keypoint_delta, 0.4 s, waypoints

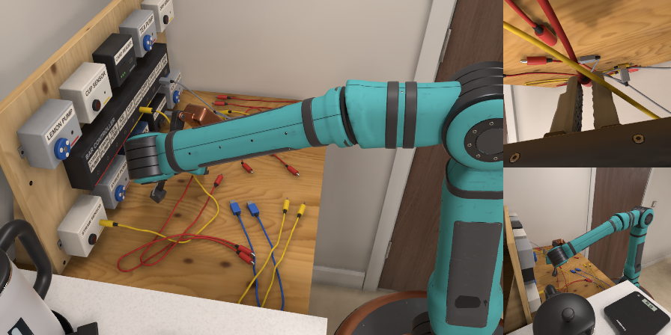R -118 667 823, 31 60 74, -92 1 38, 12. Camera 738, -1 65 76, 100 1 0

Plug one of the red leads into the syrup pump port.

R528480472437503523455502502
